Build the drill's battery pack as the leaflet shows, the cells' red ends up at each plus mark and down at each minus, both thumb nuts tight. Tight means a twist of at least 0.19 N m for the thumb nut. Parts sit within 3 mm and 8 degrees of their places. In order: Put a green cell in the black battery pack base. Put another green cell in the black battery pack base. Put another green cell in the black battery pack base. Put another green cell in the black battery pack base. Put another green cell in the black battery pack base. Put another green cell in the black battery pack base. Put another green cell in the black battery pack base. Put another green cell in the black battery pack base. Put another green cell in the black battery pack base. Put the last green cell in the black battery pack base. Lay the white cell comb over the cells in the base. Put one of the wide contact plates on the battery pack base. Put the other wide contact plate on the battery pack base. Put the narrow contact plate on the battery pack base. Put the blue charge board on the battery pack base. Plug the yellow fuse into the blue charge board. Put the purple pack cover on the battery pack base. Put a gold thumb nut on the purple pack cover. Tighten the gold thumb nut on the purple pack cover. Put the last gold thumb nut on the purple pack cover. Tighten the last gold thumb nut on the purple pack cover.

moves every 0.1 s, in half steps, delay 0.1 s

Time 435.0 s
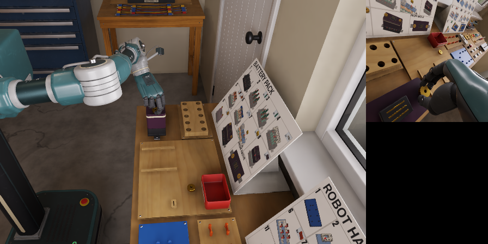C541 R475662452500600500561500421016t516531624i525561625m507563625r490543556l478542551e447596393

R495500498500512500500e498500507
R495500498500512500500
R495500498501512502500e499496509
R495500498499512503500
R493500498498512501500e496490512
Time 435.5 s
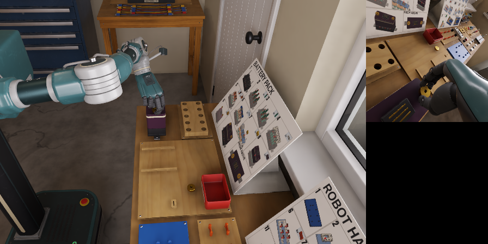C541 R475662452500600501552500415016t514531624i525560625m507564625r490543556l478542551e447595395

R493500498500510500500
R493500498500506500500e498492507
Rt509525490
hold
hold
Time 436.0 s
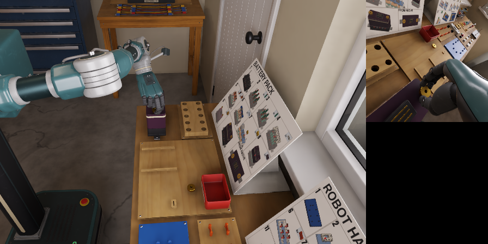C541 R475662453501600500548500412016t513531624i525560625m507564625r490543556l478542551e446593397

R497498499500500500500
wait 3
R498500501500500500500
Rt509526490m499484493
hold
hold
Rt509525490i496486494m499485493
Rt504512497i498493498m499493498
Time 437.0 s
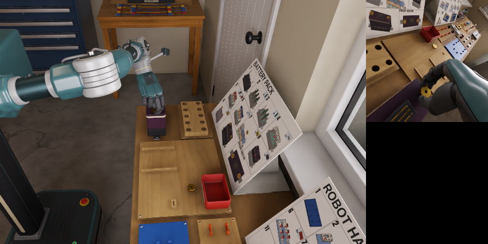C541 R476662453501600500549500413016t515531624i524559625m507564625r490543556l478542551e446593397

Rt499500500i501500500m500500501
Rt496498500i501502500m500501500
Rt496497500i500503500m501502500
Rt497497500i499503500m501502500
Rt498496500i499504500m501503500
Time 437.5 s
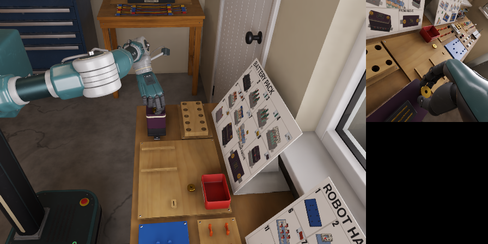C541 R476662453501600500548500412021t515528624i525562625m507566626r490543556l478542551e446593397

Rt499492500i500510500m500508499r500499502l500499503
Rt500494500i499511500m499507499r500498506
R498498501t500497500i499507500m499503500r500498504l501498506
Ri499501500m499499500r500499507
Rr500499505l500500503
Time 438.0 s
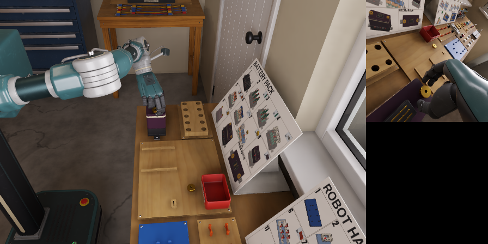C541 R475662453501600500548500412035t514522624i523573625m506573625r490541561l479539557e446593397

Rr500499505l500500502
Rr500500502l500500502
Rr500500501
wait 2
R497492499500502500500
R495484498
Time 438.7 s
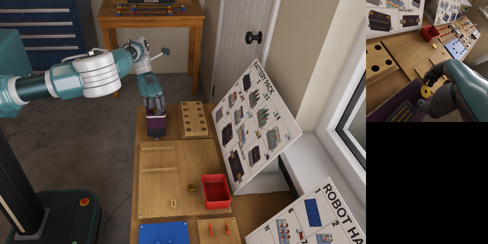C541 R475661452501600500548500412034t514522624i523571625m506572625r490540566l479540559e446592397

R497476497498502501500
R499472496e494476500
R502476495e493468498
R504480492
R504486492e496484495
